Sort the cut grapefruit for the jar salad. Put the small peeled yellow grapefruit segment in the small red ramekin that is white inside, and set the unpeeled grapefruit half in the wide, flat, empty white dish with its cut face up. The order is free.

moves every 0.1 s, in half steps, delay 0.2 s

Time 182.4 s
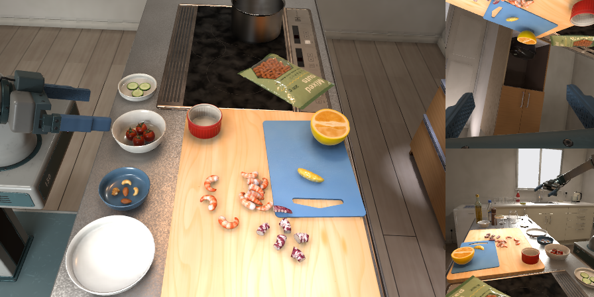C548 R452616375583540538451523584110e368564429

hold
R505502503496500500500
R514508504491498500494
R532516513480496500500
R551528517469492501494
R573538528455488501500
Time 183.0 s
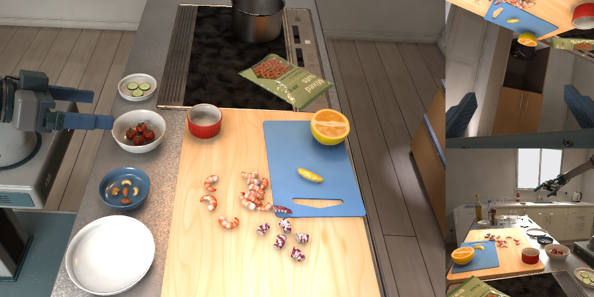C548 R455617376583543536450529582104e368564429

R591550532444484502493
R604556537437482503500
R610558538433478506493
R612560539431474510500
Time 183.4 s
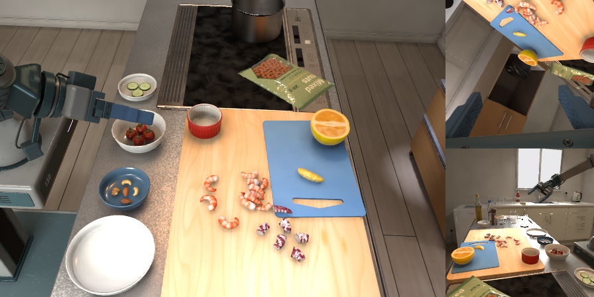C548 R472627382579555527442554560091e371565428

R614560540432472513493
R613560542434470513500
R613558542436468514493
R612560539439464518500
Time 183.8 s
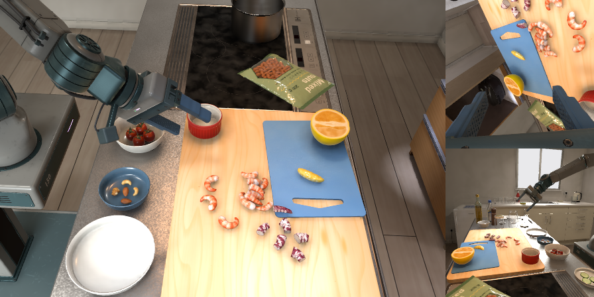C548 R495639390570571512429568518077e381566422

R612560539440462520493
R612562539441462523500
R612564539444460525493
R609566536447458528500
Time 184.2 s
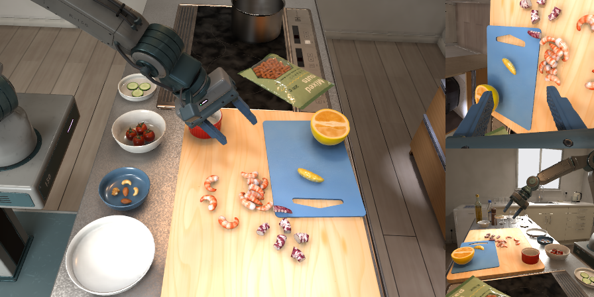C548 R517651398558581497422555472063e402572418

R607568530448458531493
R605570529450458532500
R601572525453458533495
R587570516461462531500
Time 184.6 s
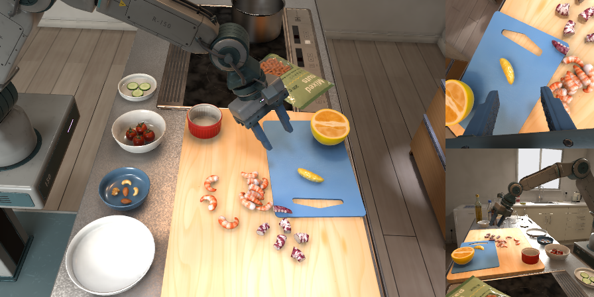C548 R536662404545588484426527438049e422582421

R567564507469468528500
R545550503479476521500
R525534498487484514500
R511518496493492506500
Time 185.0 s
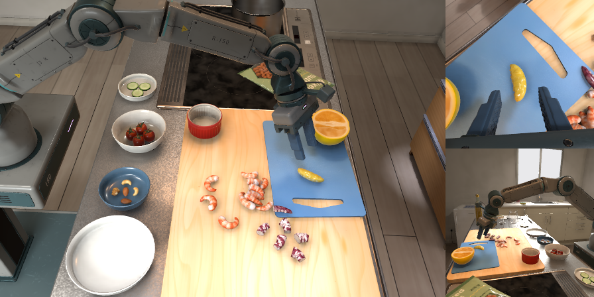C548 R553677408531591471444493417044e448609427

hold
R501502498
R500500500500500500500
hold
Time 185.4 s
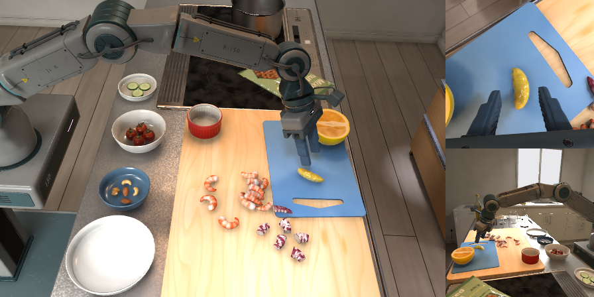C548 R554679407529591470448489416044e450612427

R500500500
R501502498
R502510496
R505520494500500500492
R510538487
R514548484
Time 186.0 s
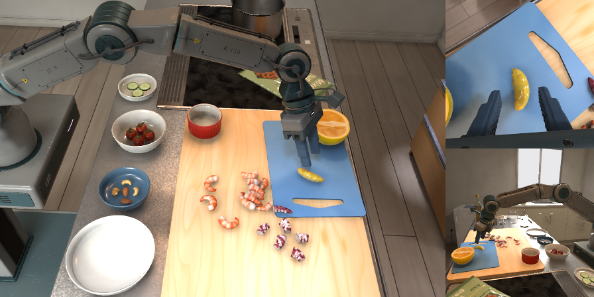C548 R554680407529591470448489416044e450613427

R513546486
R509536491
R504524495
R501518498
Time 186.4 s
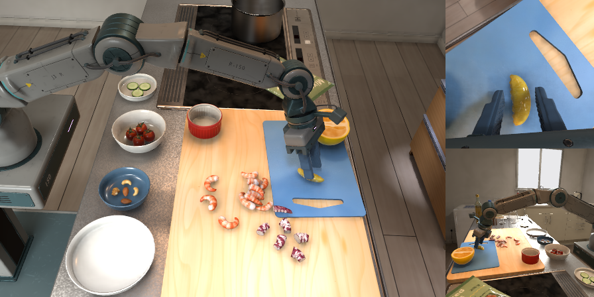C548 R557690404529591470448489416036e454620425

R500510500
hold
hold
R500502500
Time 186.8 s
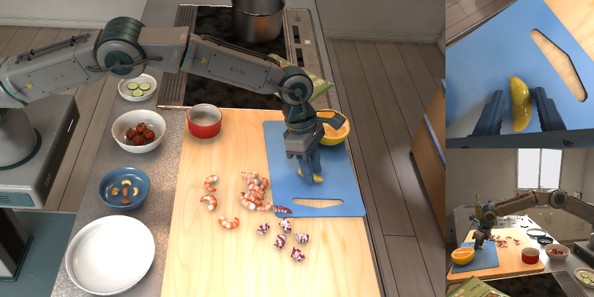C548 R557692404530591470447489416036e454620425

R500500500500500500497
hold
R500500500500500500497
hold
R500500500500500500497
hold
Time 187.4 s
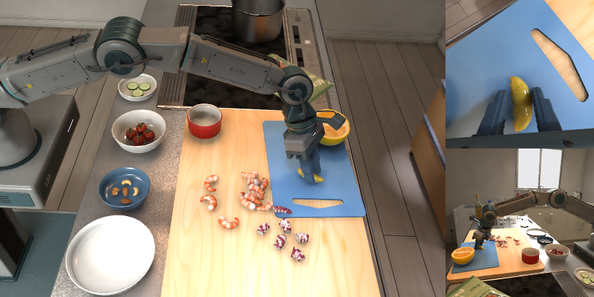C548 R557692404529591470447489416030e454620425

R500498500500500500497
hold
hold
R500502500
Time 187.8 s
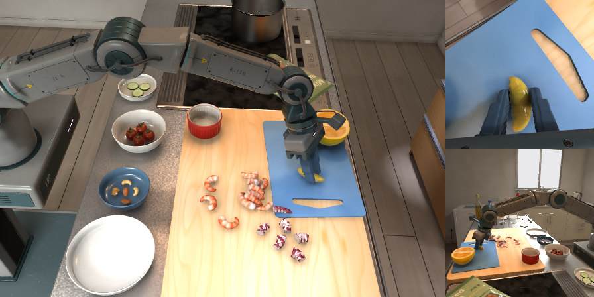C548 R557692404530591470447489416025e454620425

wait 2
R499492502
R496480503
R488458507500498500500
R475440515500494500500
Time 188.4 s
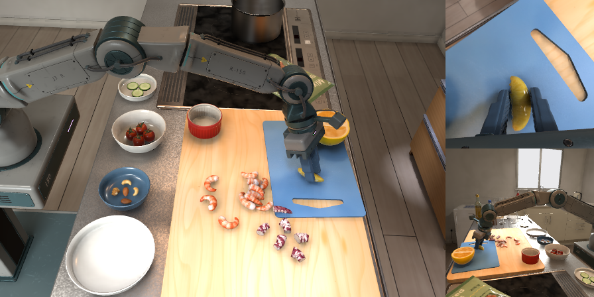C548 R557690404529591470447489416024e454619425

R455432530500486500500
R507516494500502500500
hold
hold
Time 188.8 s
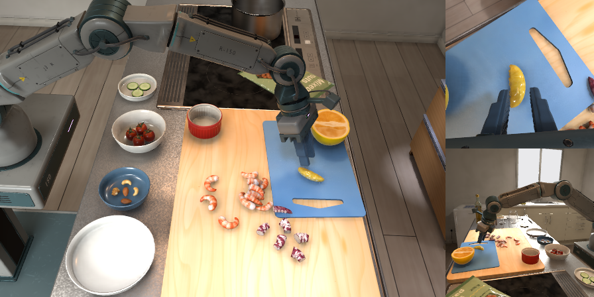C548 R552680407532590471451490414024e449610426

R500494500
hold
R503506499500500500510
hold
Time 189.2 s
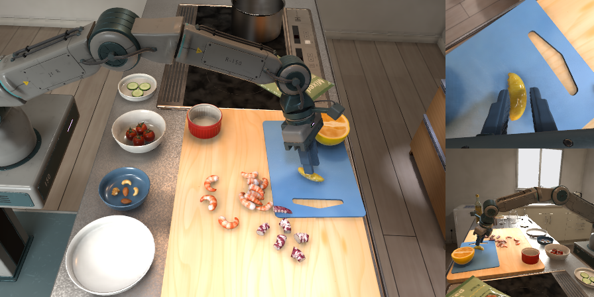C548 R555685405530591470448489415024e452616426

hold
hold
hold
R503506499500504500500
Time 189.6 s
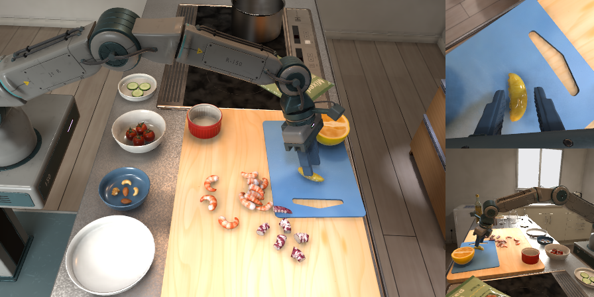C548 R556686405530591470448489415034e452616426

R506512496500506500500
R507520494499508502500
R504520495499508502500
R503520499500506500500
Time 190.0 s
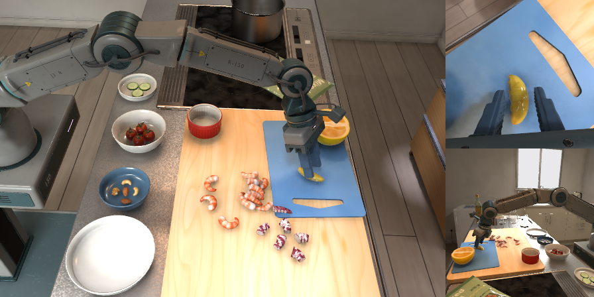C548 R557688404529591469445489417034e454619426

R503516499
hold
hold
hold
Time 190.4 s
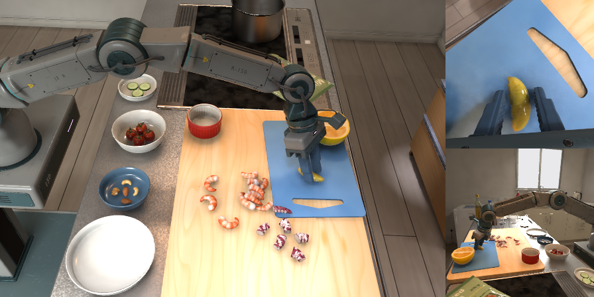C548 R557692404528591468443489419034e455622426

R500502500
R502502501500500500497
R502504501500500500496
R502502501500500500497
hold
R501502498500500500497
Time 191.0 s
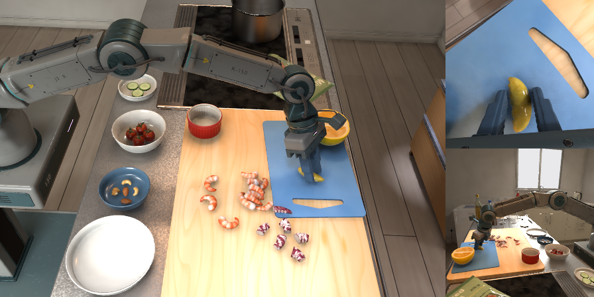C548 R557692404528591468443489419029e455622426

hold
hold
hold
R498492499500500500497
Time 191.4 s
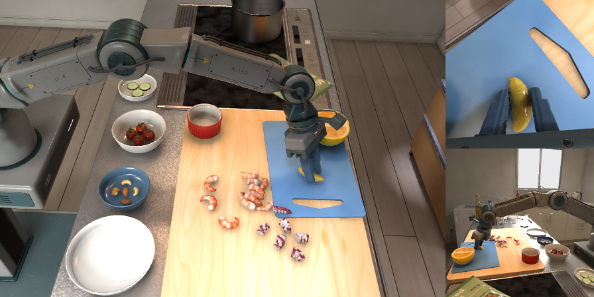C548 R558692404528591468443489418026e455622426

R495480502
R488458507500498500500
R477442516500496500500
R455432530500486500500
R506516496500502500500
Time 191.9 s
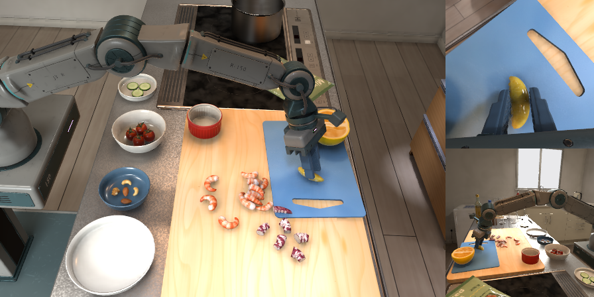C548 R556686405528591469444489418023e452616427

hold
hold
hold
hold
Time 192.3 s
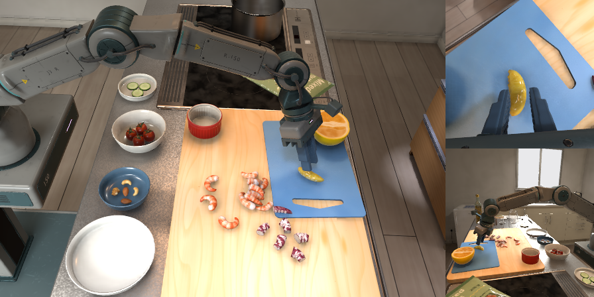C548 R557688405528591469444489418023e453618427

R504506497500500500511
hold
R498496499
hold
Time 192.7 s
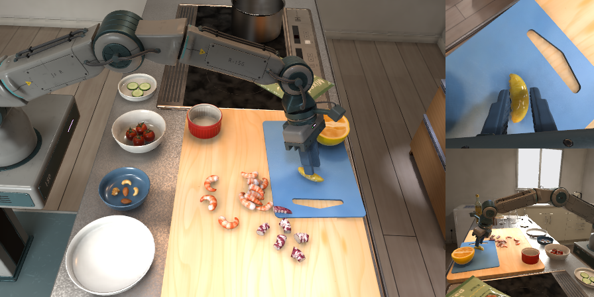C548 R556687405528591469444489418034e453618427

R500502500
R504508497503502499500
R504516495505504498500
R507522494506506496500
